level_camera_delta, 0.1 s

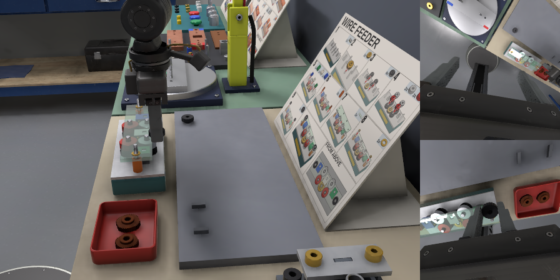R -102 374 747, 0 100 0, 11 0 -99, 29. L -175 57 1117, 0 100 0, 38 0 -93, 110. Camera 504, -1 47 88, 100 2 0

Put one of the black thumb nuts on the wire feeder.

R472498501500500500496
